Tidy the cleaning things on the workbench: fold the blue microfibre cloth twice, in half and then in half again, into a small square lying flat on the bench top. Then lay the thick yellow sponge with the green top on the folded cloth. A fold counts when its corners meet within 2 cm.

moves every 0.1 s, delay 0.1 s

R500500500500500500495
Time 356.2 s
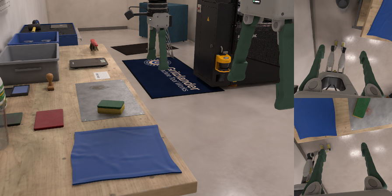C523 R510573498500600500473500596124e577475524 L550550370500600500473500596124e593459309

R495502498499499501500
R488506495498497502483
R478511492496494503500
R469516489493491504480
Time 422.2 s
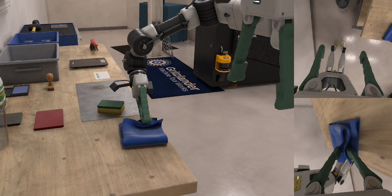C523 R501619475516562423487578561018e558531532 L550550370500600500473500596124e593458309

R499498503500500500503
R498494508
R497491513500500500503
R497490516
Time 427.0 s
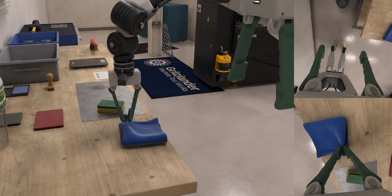C523 R484615476501600495402500481004e542501509 L550550370500600500473500596124e593458309

R499499502
R500500500
hold
hold
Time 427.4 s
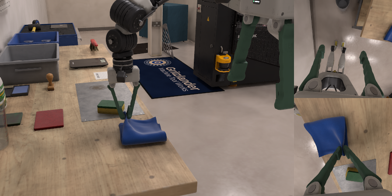C523 R483613477501600495402501481004e542501509 L550550370500600500473500596124e593458309

hold
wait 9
R500501500
R501505501
R503509501
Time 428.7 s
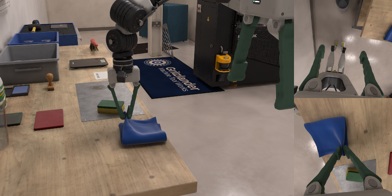C523 R483613477501600495402500481004e542501509 L550550370500600500473500596124e593458309

R504511501
R503510500
R502506500
hold
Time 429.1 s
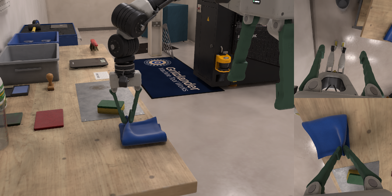C523 R485618478502600495402501481004e542503510 L550550370500600500473500596124e593458309

hold
hold
R500500500500500500524
hold
hold
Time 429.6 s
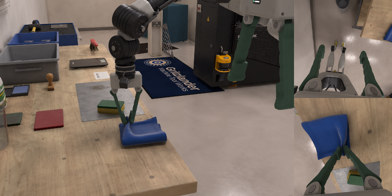C523 R485618478501600495402500482004e542503510 L550550370500600500473500596124e593458309

hold
hold
hold
R499496500500500500504
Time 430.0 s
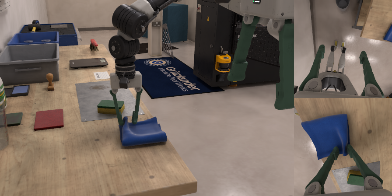C523 R485618478501600495402500481028e542503510 L550550370500600500473500596124e593458309

R496489499
R494481500500500500511
R492476503
R490477511500495501517
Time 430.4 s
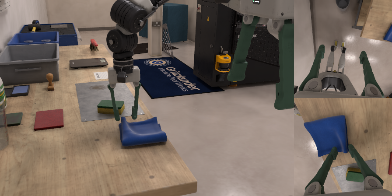C523 R483612478501600495402500481043e542501509 L550550370500600500473500596124e593458309

R488482521501485503500
R488489528502477505516
R488493531503472506500
R488495533504469506512
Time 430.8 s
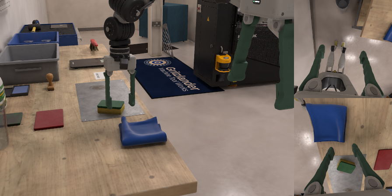C523 R478605487497600496410496457067e545496510 L550550370500600500473500596124e593458309

R488496532505468506500
R487498533506468506512
R486501536506469506500
R486506539506470505511
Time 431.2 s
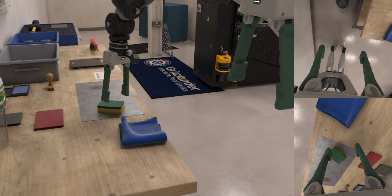C523 R472604502489599500441494419086e548494512 L550550370500600500473500596124e593458309

R486511541506471505500
R487512536506476504505
R490510527505483503500
R494506516503490503500
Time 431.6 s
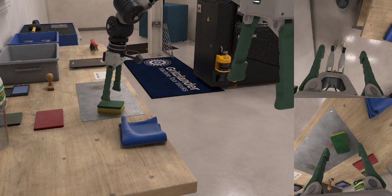C523 R466608518483598503477499403099e548496514 L550550370500600500473500596124e593458309

hold
R500500501
R500500500
hold
